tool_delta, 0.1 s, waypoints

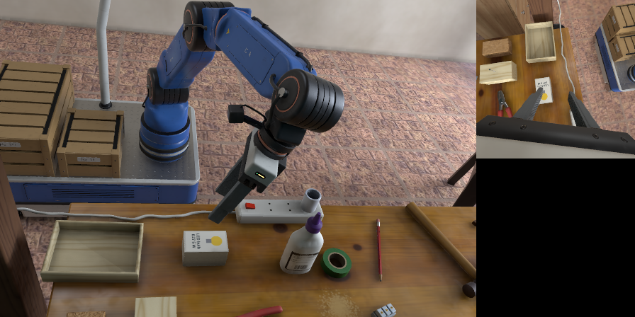R 66 605 529, -38 93 -2, 15 8 99, 66. Camera 726, 11 67 73, 99 -16 0

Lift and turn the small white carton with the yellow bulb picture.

R490481516505516472500
